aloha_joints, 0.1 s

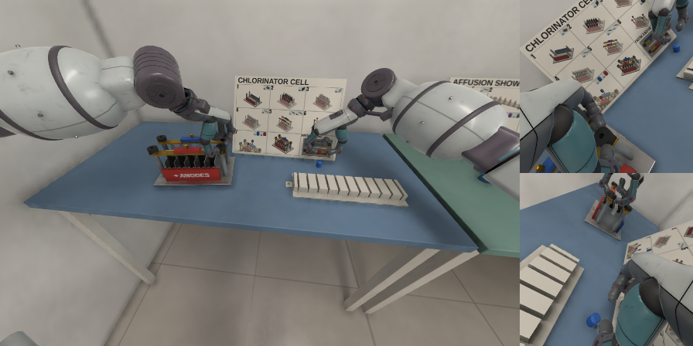R joints 118 24 -73 72 109 -79 -57, 834 16 56, 1 0 -100, -20 98 0, 19, tips 25 31 133, 25 86 135, 9 54 93. L joints 134 78 -88 129 70 -71 49, 644 319 114, -1 0 -100, -100 9 1, 16, tips 25 -33 133, 26 -82 135, 9 -56 87. Torso joints 278. Camera 257 31 416, 71 28 -65, 37 -93 0
[2.331, 1.361, -1.532, 2.254, 1.225, -1.245, 0.862, 0.13, 0.025, -0.033, 0.133, 0.026, -0.082, 0.135, 0.009, -0.056, 0.087, 2.053, 0.427, -1.276, 1.257, 1.896, -1.380, -0.989, 0.16, 0.025, 0.031, 0.133, 0.025, 0.086, 0.135, 0.009, 0.054, 0.093, 0.278]

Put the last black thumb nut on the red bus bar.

[2.331, 1.361, -1.532, 2.254, 1.225, -1.244, 0.861, 0.00, 0.025, -0.040, 0.132, 0.027, -0.074, 0.133, 0.009, -0.056, 0.086, 2.053, 0.427, -1.276, 1.257, 1.896, -1.380, -0.989, 0.16, 0.025, 0.031, 0.133, 0.025, 0.086, 0.135, 0.009, 0.055, 0.092, 0.278]
